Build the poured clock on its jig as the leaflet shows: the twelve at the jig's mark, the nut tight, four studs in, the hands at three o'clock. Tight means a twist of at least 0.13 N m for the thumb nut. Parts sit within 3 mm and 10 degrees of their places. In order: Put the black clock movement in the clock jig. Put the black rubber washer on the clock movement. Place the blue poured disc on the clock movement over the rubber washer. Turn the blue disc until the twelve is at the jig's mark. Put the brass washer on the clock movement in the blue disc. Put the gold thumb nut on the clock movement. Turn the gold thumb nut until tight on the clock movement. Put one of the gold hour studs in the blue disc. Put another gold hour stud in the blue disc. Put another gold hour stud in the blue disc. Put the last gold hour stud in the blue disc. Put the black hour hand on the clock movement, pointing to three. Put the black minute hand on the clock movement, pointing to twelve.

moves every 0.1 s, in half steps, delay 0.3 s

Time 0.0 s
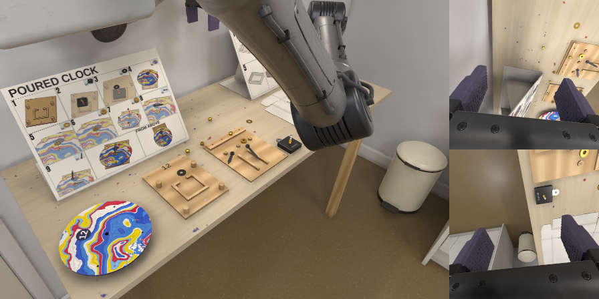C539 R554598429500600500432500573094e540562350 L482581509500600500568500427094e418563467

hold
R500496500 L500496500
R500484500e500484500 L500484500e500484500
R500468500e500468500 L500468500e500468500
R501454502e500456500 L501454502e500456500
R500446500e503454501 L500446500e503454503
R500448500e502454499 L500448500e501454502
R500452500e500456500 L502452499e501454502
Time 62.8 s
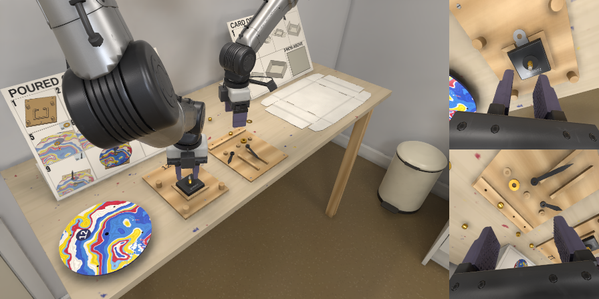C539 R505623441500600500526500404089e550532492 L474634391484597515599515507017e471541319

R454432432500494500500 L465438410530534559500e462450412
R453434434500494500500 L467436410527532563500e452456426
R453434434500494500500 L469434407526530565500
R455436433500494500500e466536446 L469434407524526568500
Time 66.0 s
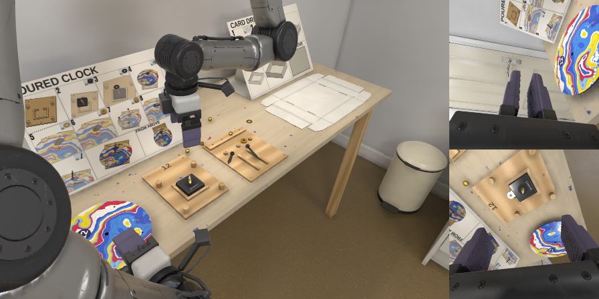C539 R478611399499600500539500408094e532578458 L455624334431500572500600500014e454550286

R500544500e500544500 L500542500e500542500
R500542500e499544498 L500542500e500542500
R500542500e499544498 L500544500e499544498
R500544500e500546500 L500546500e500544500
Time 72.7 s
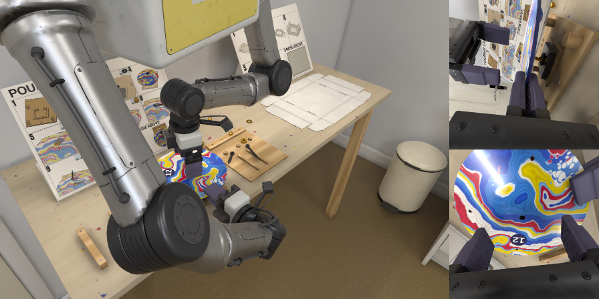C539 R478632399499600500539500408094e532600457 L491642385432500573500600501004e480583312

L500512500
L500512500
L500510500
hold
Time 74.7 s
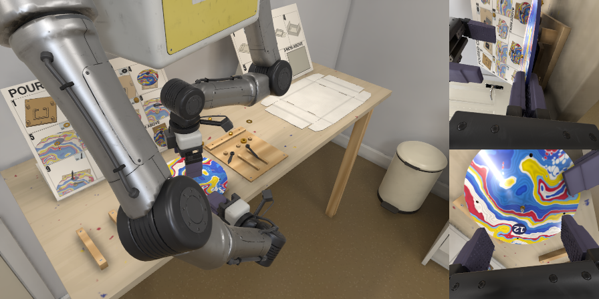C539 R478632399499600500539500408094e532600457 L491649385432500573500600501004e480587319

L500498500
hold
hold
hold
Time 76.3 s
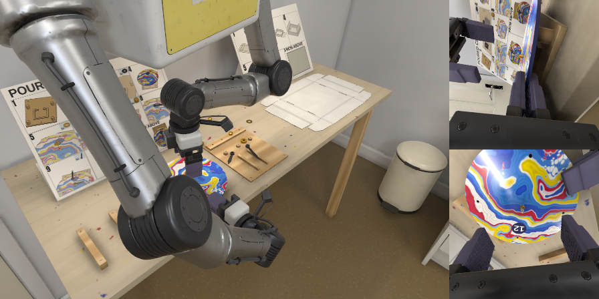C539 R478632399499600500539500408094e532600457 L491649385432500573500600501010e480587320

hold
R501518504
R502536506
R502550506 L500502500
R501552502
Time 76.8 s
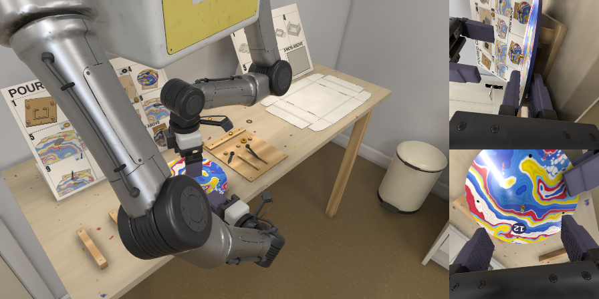C539 R478634399499600500539500408094e533600457 L491649385432500573500600501015e480587320

R500550500 L502502499498498501500
R500544500 L502500499
R501534502 L502500499500500500500
R500524500
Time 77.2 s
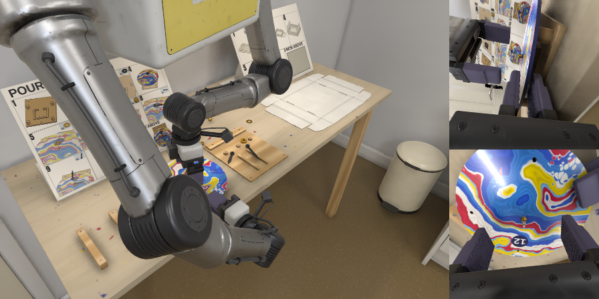C539 R478643399499600500539500408094e533600459 L491649385431500573500600500015e480587320

R499516498
R499510498499506498500
R500504500500534500500
R501504502500566500500
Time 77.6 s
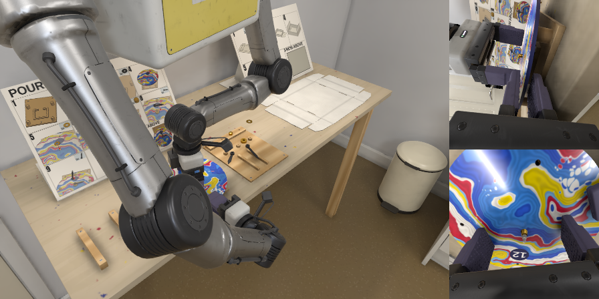C539 R478649399500600500539500408094e533600460 L491649385431500573500600500015e481587320

R503504501500584500500e544484457
R503504501499588498500
R503504501500586500500
R503504501500582500500
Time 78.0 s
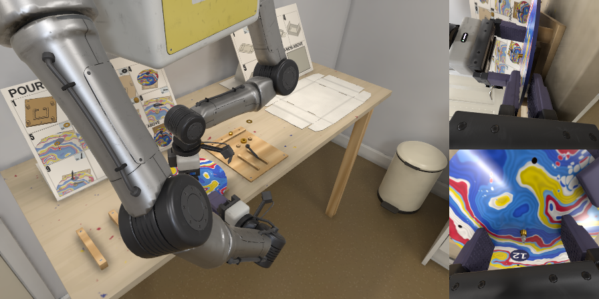C539 R478649399500600500495500400094e538598453 L491649385431500573500600500015e481587320

R503504501500554500500
hold
hold
hold
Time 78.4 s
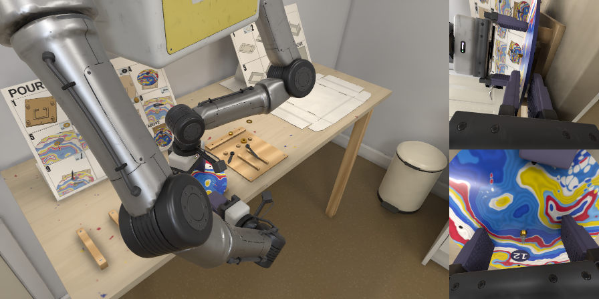C539 R478649399500600500452500412094e546594443 L491649385431500573500600500015e481587320

R502478499500500500460 L500500500500500500485
R504456505500500500460e508498504
R518450532500500500460e523490528
R533464567500500500460e540482558
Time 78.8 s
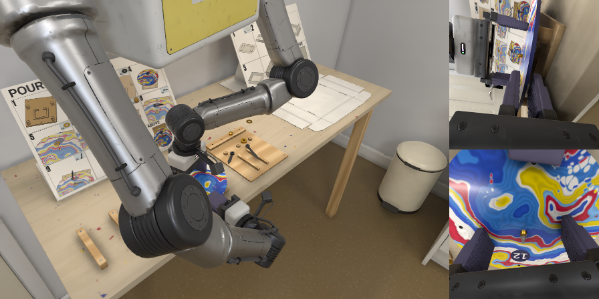C539 R478646399500600500450500413094e546594443 L491649385431500573500600501015e481587320

R549480595500502500460e553470581
R556492603500502500460e556462595
R557502605500502500467e554454602 L501500502
R556508603e548446602
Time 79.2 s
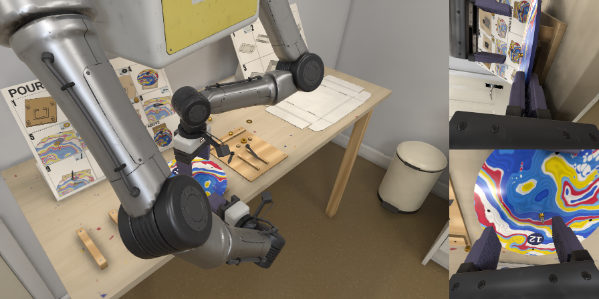C539 R484640410500600500450500413063e554590453 L491649385431500573500600500004e480587320

R554512602e540440600
R556512601e534434600
R554514602502502499500e527430599
R554514602
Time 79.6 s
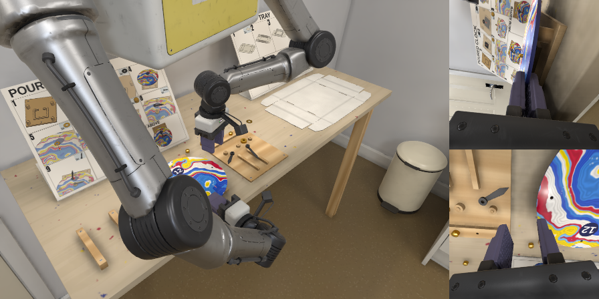C539 R495641431500600500449500414030e564579474 L491649385431500573500600500004e481587320

R555516604
R555516606
R555518604
R553518600500502500500
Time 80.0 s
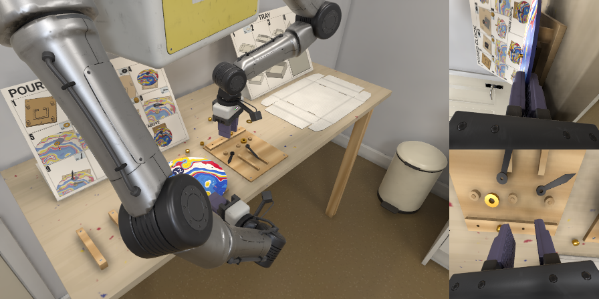C539 R506644452500600501449500414030e568564493 L491649385431500573500600500004e481587320

R552520596
R547520589
R536522570
R525522544
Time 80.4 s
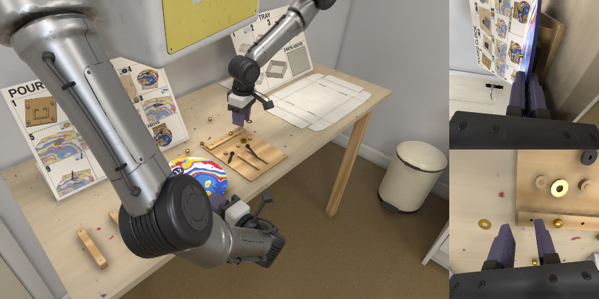C539 R517648473500600500448500415030e568548509 L491649385431500573500600500004e481587320

R512514521
R503506509
hold
hold
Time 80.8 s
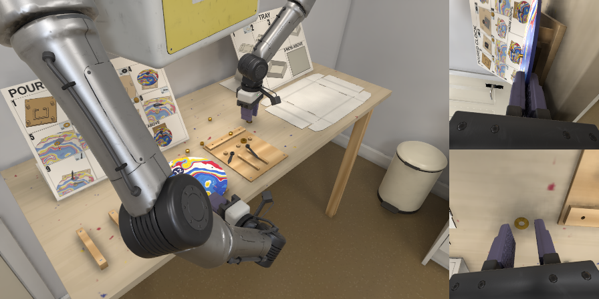C539 R523652483500600500448500415030e567543514 L491649385431500573500600500004e481587320

R499508496
R499516496
R499520496
R499518498
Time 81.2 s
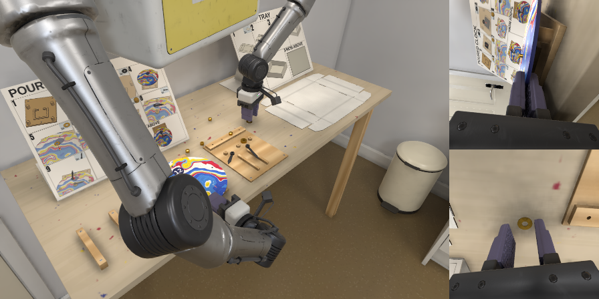C539 R523652483500600500448500415030e567544513 L491649385431500573500600500004e481587320

R500516500
R500512500
hold
R500504500500502500470
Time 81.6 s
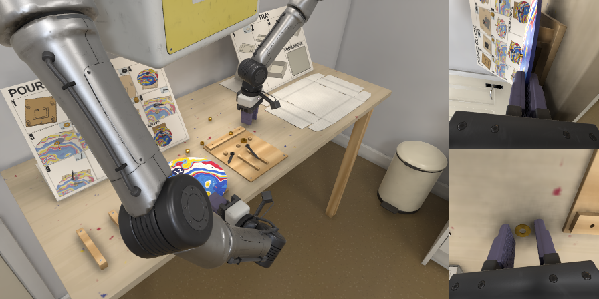C539 R523656483500600501448500415030e567547511 L491649385431500573500600500004e481587320

hold
hold
hold
R500504500
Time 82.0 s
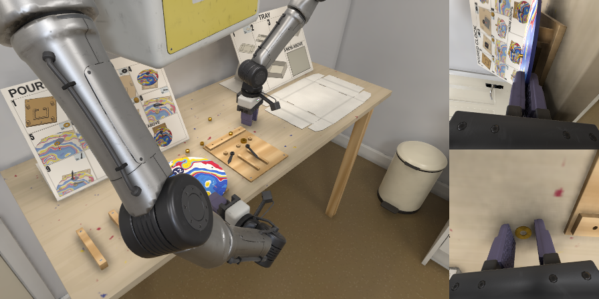C539 R523656483500600500447500415027e567547511 L491649385431500573500600500004e481587320

hold
hold
hold
R495482491
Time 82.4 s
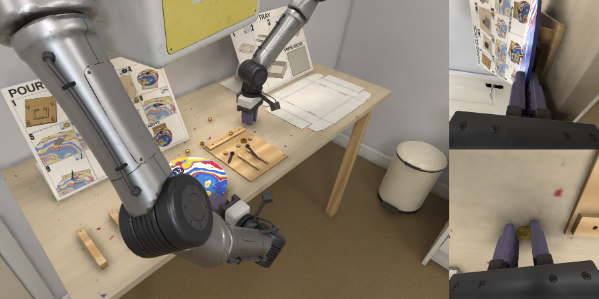C539 R523656483500600500447500415020e567547511 L491649385431500573500600500004e481587320

R488462479
R474452452
R458458426e506528476
R449464406
R445468401
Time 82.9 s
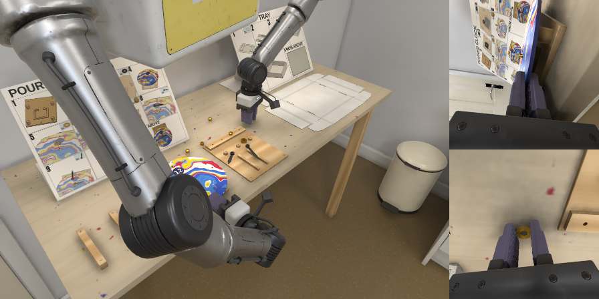C539 R521651480500600501447500415020e568546511 L491649385431500573500600500004e481587320

R446472398
R444476399
R444480399
R445484401
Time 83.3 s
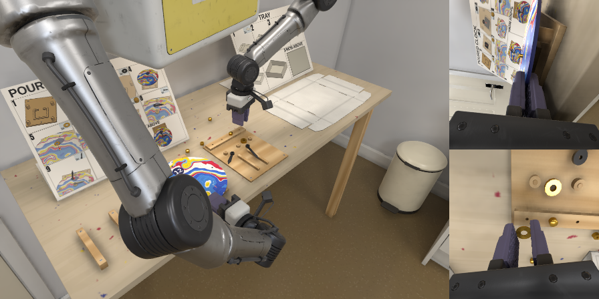C539 R511644461500600501447500415020e569559499 L491649385431500573500600500004e481587320

R447486400
R448486402e468570405
R447488400
R445488396
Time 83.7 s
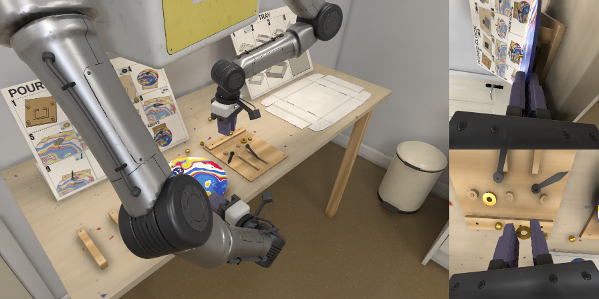C539 R500640441500600501447500415020e567575479 L491649385431500573500600500004e481587320

R447490396
R449492399
R450498403e446536411
R455506410e447528424
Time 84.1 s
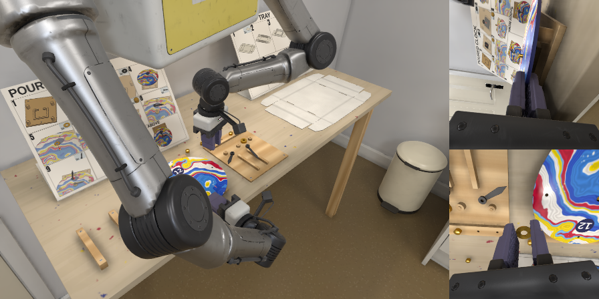C539 R488637417500600501447501415020e558587458 L491649385431500573500600500004e481587320

R467518439
R485528471
R498524494
R501512502
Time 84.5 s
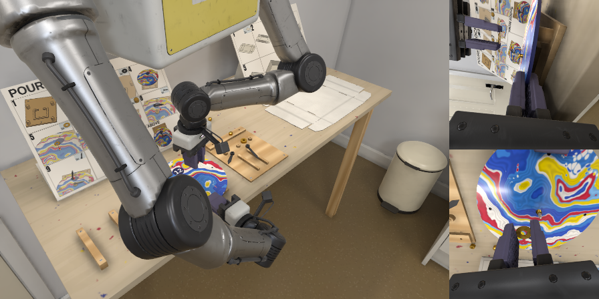C539 R479638401500600501447501415020e548593442 L491649385431500573500600500004e481587320

hold
hold
hold
R500502500
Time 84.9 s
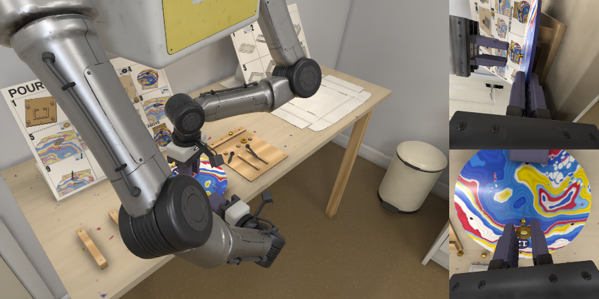C539 R478642399500600501447500415020e547593442 L491649385431500573500600500004e481587320

R499506503
R499508503
R499510503
R500510500
R500510500
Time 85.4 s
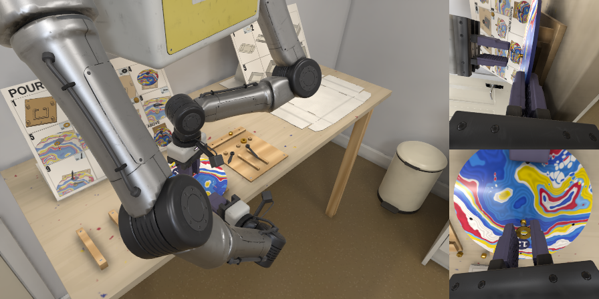C539 R478642399500600501447500415020e547593442 L491649385431500573500600500004e481587320

R498510501
R498510501
R498510501
R500510500
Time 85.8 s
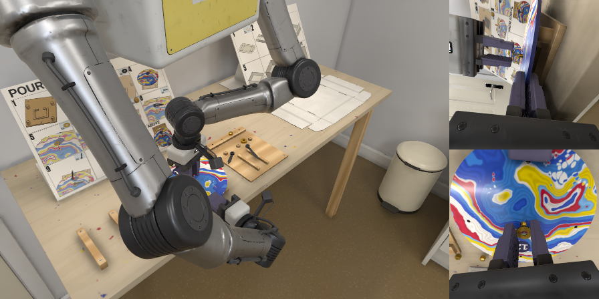C539 R478645399500600501447500415020e547593442 L491649385431500573500600500004e481587320

R501510502
R500510500
R500508500
R500508500
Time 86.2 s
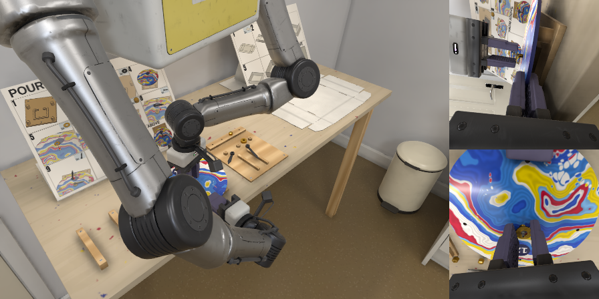C539 R478646399500600501447500415020e547594442 L491649385431500573500600500004e481587320

R500508500
R500508500
R500506500
hold
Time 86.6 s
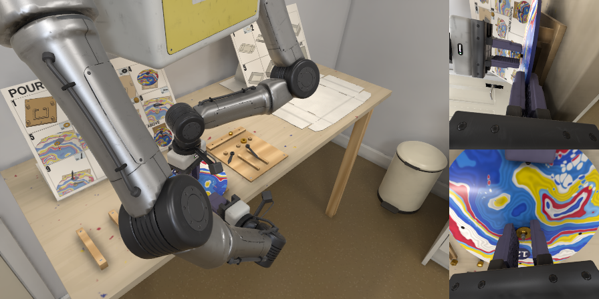C539 R478648399500600501447500415020e546594442 L491649385431500573500600500004e481587320

hold
R500500500
hold
hold
hold
R500500500500500500515
R500500500500500500510
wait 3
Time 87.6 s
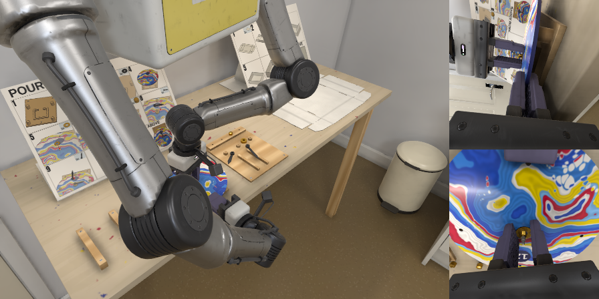C539 R478649399500600501447500415020e546594442 L491649385431500573500600500004e481587320

hold
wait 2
R498480501
R501460504500498500500
R513452519500488500500
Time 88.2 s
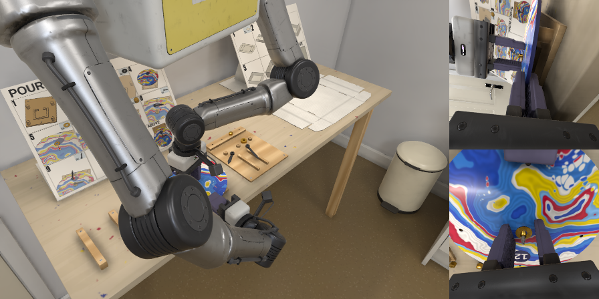C539 R478649399500600501447500415030e546594442 L491649385431500573500600500004e481587320

R529460538500476500500
R539476556500468500500
R544492563500466500500
R547502566500464500500e524480596
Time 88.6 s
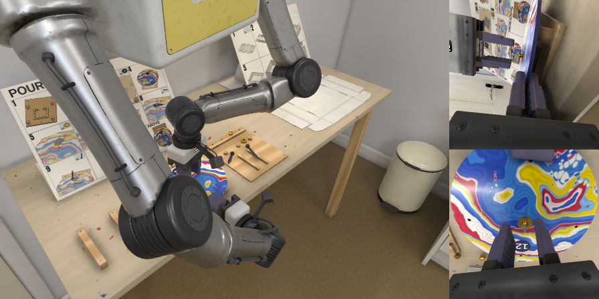C539 R479641401500600500452500412030e549592446 L491649385431500573500600500004e480587320

R550506567500464500500e522474601
R550506569500464500500
R550504567500464500500
R550504567499462498500
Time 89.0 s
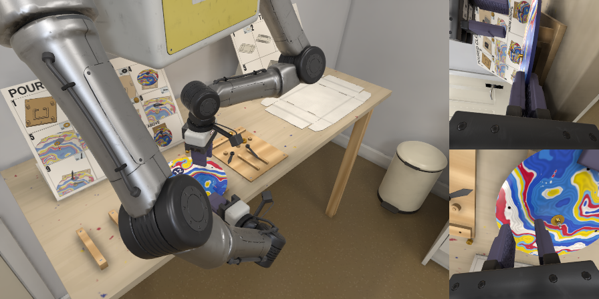C539 R489640414499600500475500403030e555588465 L491649385431500573500600500004e481587320

R547506566499464498500
R546510568500464500500
R547512566500464500500
R549514565500464500500
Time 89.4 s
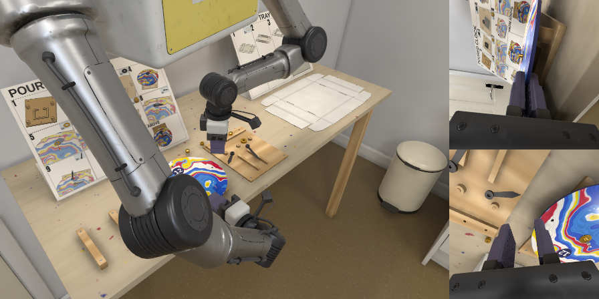C539 R499641428500600500501500400030e559580484 L491649385431500573500600500004e481587320

R549516565500464500500
R546518562500466500500
R542518557500468500500
R531520540500474500500
